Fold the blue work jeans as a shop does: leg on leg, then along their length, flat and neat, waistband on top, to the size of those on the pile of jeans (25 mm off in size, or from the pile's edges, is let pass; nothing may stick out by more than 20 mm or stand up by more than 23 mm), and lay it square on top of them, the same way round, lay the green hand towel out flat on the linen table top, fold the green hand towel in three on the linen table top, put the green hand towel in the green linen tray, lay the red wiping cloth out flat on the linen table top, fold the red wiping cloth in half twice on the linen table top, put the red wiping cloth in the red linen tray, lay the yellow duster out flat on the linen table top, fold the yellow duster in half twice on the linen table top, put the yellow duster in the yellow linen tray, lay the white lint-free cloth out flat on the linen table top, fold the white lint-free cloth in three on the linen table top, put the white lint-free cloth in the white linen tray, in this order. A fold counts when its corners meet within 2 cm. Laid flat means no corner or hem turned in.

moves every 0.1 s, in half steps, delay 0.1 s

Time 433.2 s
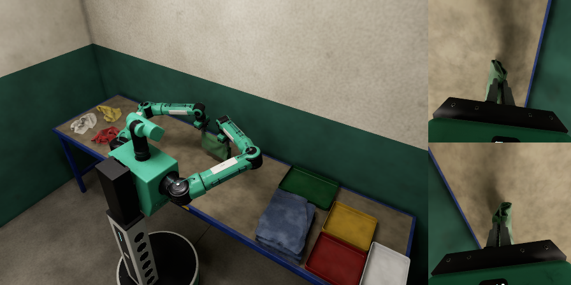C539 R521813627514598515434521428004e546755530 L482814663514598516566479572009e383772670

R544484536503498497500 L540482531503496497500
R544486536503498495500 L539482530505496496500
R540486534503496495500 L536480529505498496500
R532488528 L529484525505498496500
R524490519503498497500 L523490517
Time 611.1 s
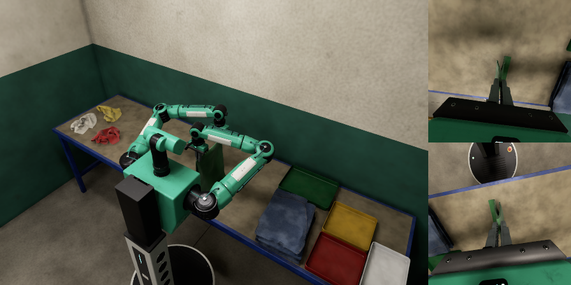C539 R475792566500600499418500558006e560747533 L506791610501600500582499442004e417753632

R466514521 L466514521
R469514522 L468514520
R474512515 L474512515
R482508510 L482506510
R492504503 L491502504
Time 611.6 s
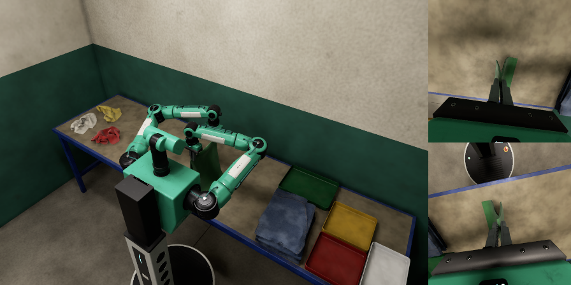C539 R467796572500600499418501558006e553748541 L498795615501600500582499442004e408756635

hold
hold
hold
hold
hold
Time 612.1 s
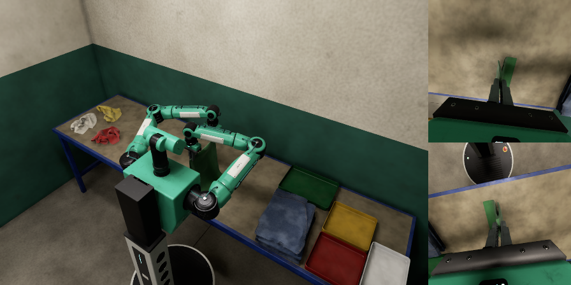C539 R466797573500600499418500558006e552749542 L496796617501600500582499442004e406757635

L501496497
L503496498
hold
hold
hold
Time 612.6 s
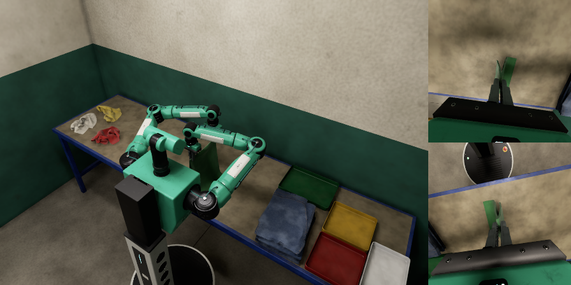C539 R466797573500600499418500558006e552749542 L497796617501600500582499442004e407757635

hold
hold
hold
hold
hold
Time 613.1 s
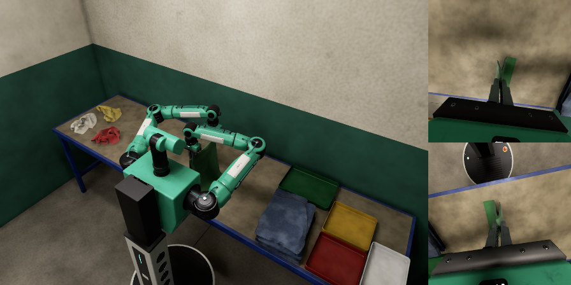C539 R466797573500600500418500558006e552749542 L497796617501600500582499442004e407757635

hold
hold
hold
hold
R496506501 L493508500e496500501
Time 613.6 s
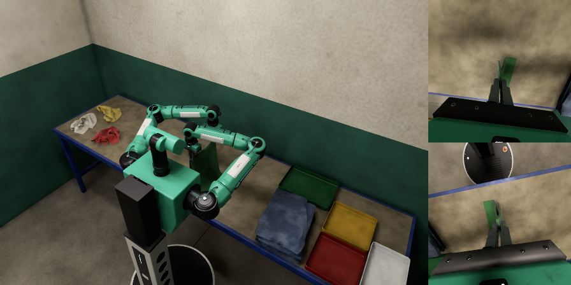C539 R466797573500600500418500558006e552749542 L497796617501600500582499442004e407757635

R489516505e493504507 L488518504
R482526510 L482526510
R479530512 L479530512
R476532511 L478534510
R477532513 L478534510501500502500
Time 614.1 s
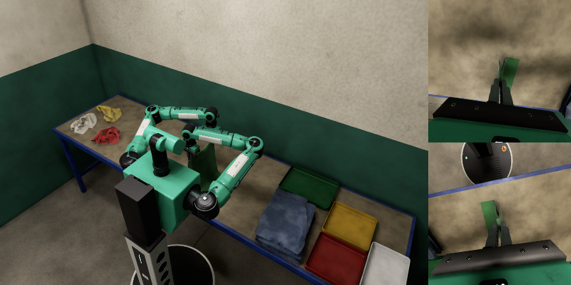C539 R463802575500600499418500558006e549750544 L493801619501600500582499442004e403759636

R479532512 L479532512
R481532511 L479532512
R479534512 L479534512
R477534513 L479534512501498502500
R479534512 L478534510
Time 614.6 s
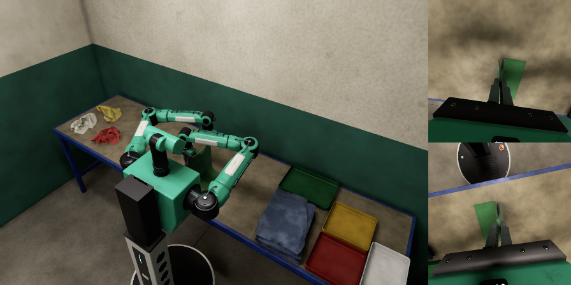C539 R457811579500600499418500558006e544755550 L488811623500600500582500442004e396765638

R479532512 L477532513e478514503
R479532512 L477532513e475512503
R478534510 L479532512
R479534512 L479532512
R479532512 L482530512
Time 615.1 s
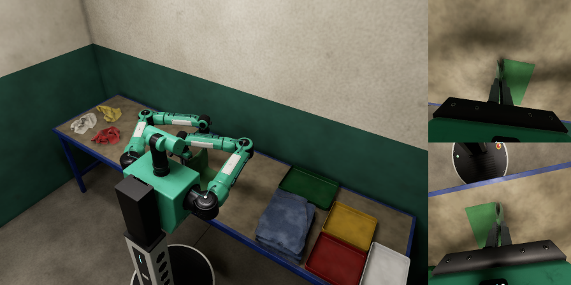C539 R451821583500600499418500558006e538761554 L482821627500600500582500443004e390769639

R484526509 L484526509
R489518505 L488518504
R496508501 L494508502
hold
L501498497
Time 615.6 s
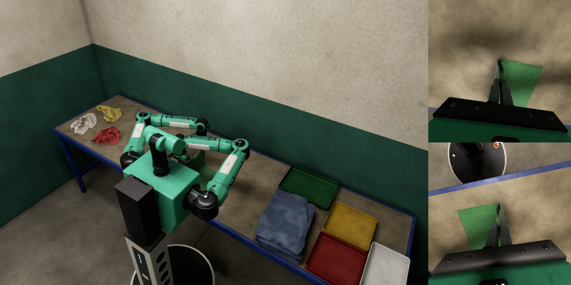C539 R447827586500600499418500558006e534765557 L478827629500600500582500443004e386772639

hold
hold
hold
hold
hold
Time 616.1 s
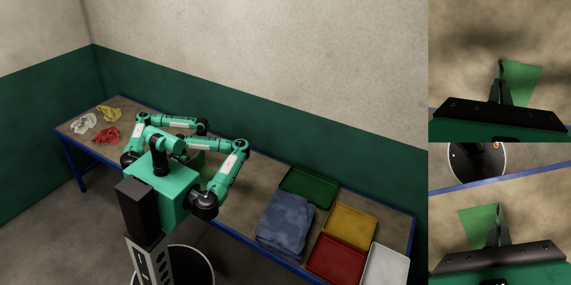C539 R447827586500600499418500558006e534765557 L478827629500600500582500443004e386772639

hold
hold
hold
hold
hold
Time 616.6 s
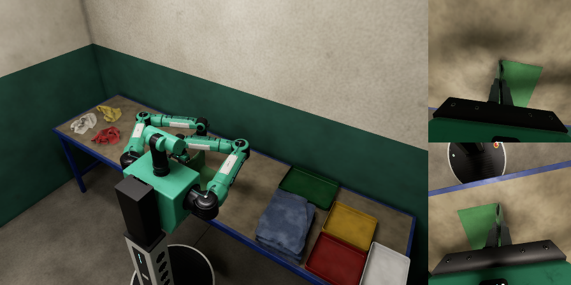C539 R447827586500600499418500558006e534765557 L478827629500600500582500443004e386772639

hold
hold
R501500497
R505506494502500503500 L505504494502500503500
R510512490505500507500 L510512490505500507500
R517518486507500510500 L518520488507500510500
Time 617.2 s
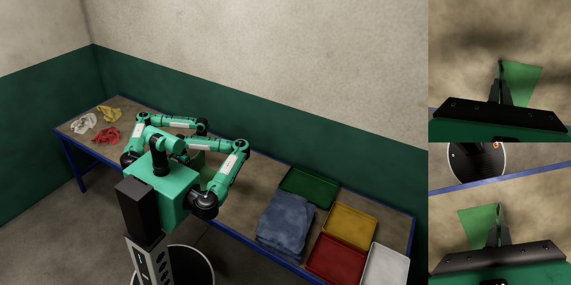C539 R447828586499600500418499558006e535765556 L478828629499600501582501443004e387772639

R521524485511500512500 L523524484509500513500
R522526482509500513500 L523526484511500512500
R522524480508500512500 L522526482511500512500
R521524481508500512500e543520471 L522526482508500512500
R522526482508500512500 L521524481508500512500
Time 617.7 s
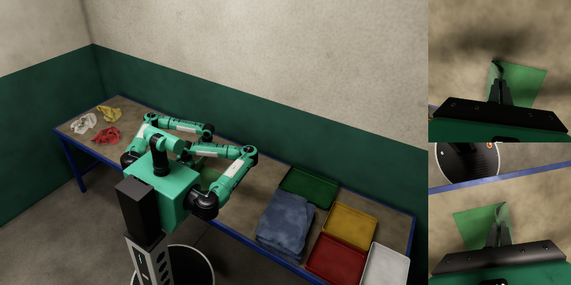C539 R453834582489599508419486557006e546772550 L484834626489599508581514444004e399773638

R524524481508500512500 L522522480510500510500
R524524479507500510500 L524522479508502512500
R527518479508500509500 L527518479507500510500
R529518478507500510500 L525516480508500509500
R529516478507500510500 L527516479508500509500
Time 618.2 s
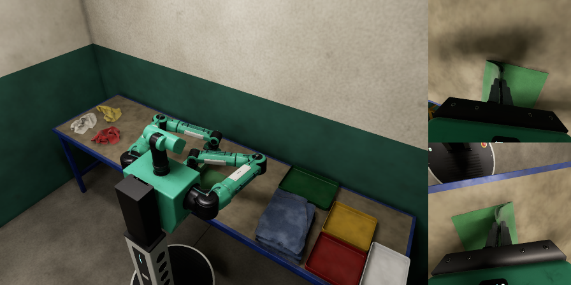C539 R459841577479597515421474556006e558778541 L490841621479597514579526445004e413775635

R527516479506500508500 L529516478507500510500
R527518479506500508500 L526516477507500510500
R527518479507500510500 L524518479507500510500
R525520480507500510500 L524518479506500508500e550506478
R525520480506500508495 L527518479506500508500
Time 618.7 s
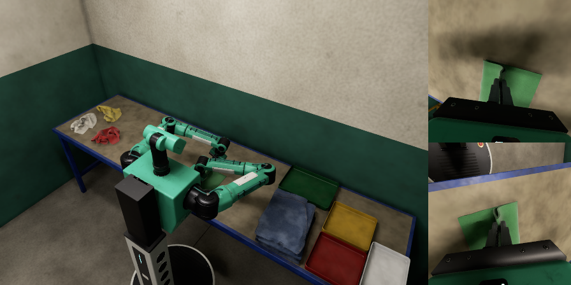C539 R466846573471594520423465554006e569785528 L497846616471594520577535446004e426777630

R524520479505500507500e529516451 L525518480507500507500
R524520481506500505500e528512452 L525520480507500507500
R522522482506500508500 L524522481506502508500
R524524481506500508500 L522524482506502508500
R524524481506500508500 L522522482506500505500
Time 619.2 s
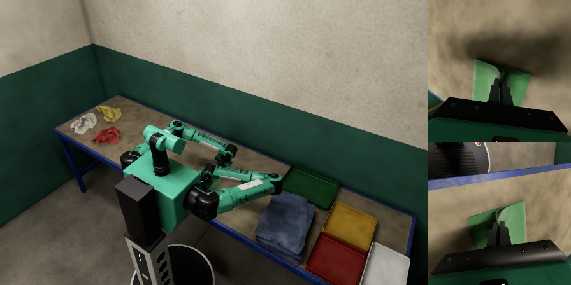C539 R474852567464590525427456552004e576790515 L505852611463590525573545449004e439780624

R521526481506500508500 L522524482506500505500
R520526484505500507500 L520526484505500507500
R519526485506500505500 L519526485505500507500
R514520488503500505500 L514522488503500505500
R509514492502500503500 L509516492504500502500
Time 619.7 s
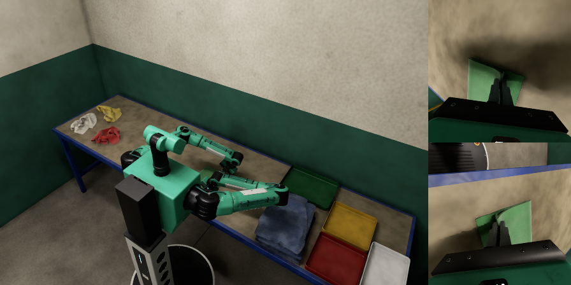C539 R480859563458586529430449549004e581795501 L511859606458586529570551451004e449785616

R504506495 L502506496503500501500
R499502498
L497498499
R497500499501500502500
hold
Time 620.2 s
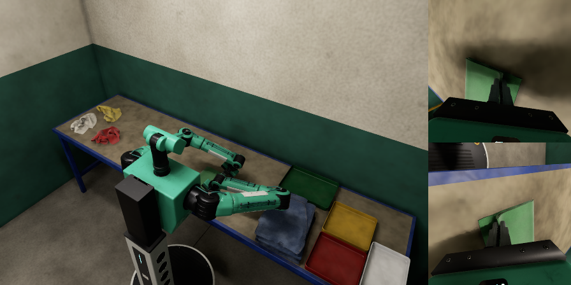C539 R482862562457585530430447549004e582797497 L513862605457585531570553452004e451786614

hold
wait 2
R496498501 L496498501
R494498502
L496500501
hold
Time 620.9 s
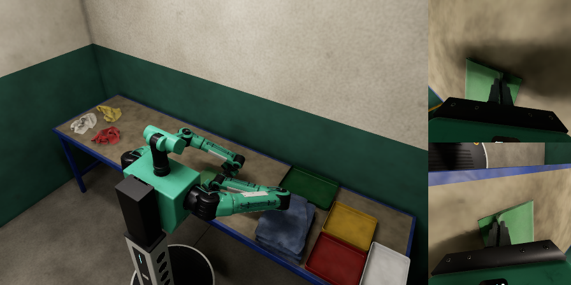C539 R482862562456585530431447549004e582797497 L512862605457585531570553452004e451787614

L497498499
hold
R496494501 L496494501
R496486501499500498500 L494486502499500498500
R494476502497500495500e499478523 L492476503498500497500
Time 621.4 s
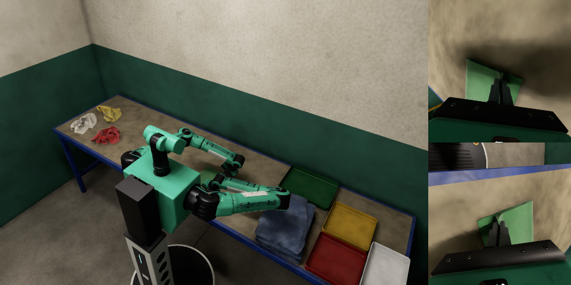C539 R481861562456585530431447549004e582797497 L512861606457585530570553451004e451786614

R491470501495500493500e498472528 L491470504495500496500e486480515
R491466504495500493500 L487466506495500496500
R489464505497500495500 L487462506497500495500
R486466505495500493500 L486466507495500493500
R486468507494500492500 L486468507494500492500
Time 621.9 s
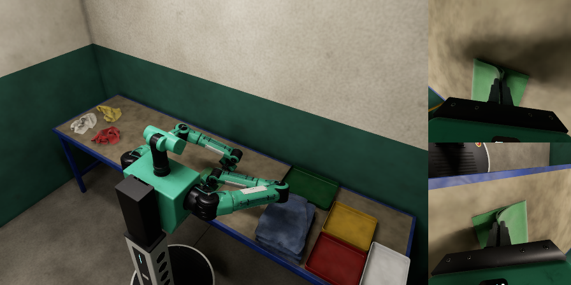C539 R480853563461588527428453551004e581791504 L510853607461588527572548449004e446781619

R482470510494500492500 L484468511494498492500
R481470511494500492500 L482468512494500492500
R482470510493500490500 L482470510494500492500
R482470510493500490500 L482470510494500492500
R484474509494500492500 L482474510494500492500
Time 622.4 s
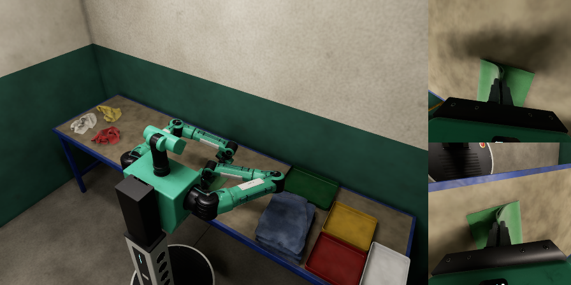C539 R475845566468592522425461553004e577784515 L506845610468592523575539447004e437777625

R487480506495500493500 L487478506495500493500
R491488504 L492486503
R496494501 L496492501499500498500
hold
L499498498
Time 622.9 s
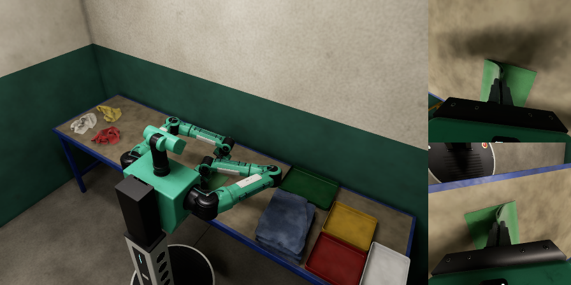C539 R473841567472594520423466554004e574780521 L504841612471594520577535446004e432775628

hold
R497498499501500497500
L499500498499500498500
hold
hold
hold
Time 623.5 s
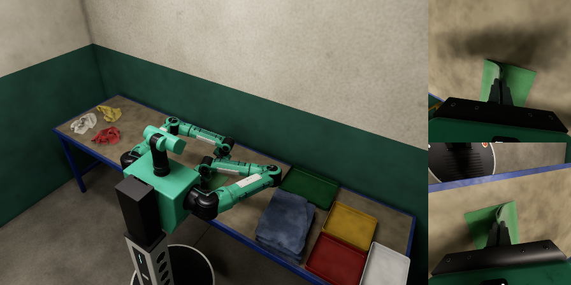C539 R473841567472594520423466554004e573780522 L504841612472594520577534446004e431775628

hold
L497496499
R494492502498500497500e495488511 L492490503498500497500
R487486506495500493500e485482525 L487484506497500495500
R481480511494500492500e476476536 L481478511494500492500
R477476513493500490500e472470541 L477476513493500490500e479502512
R477474513493500490500 L476474514493500490500e458494519
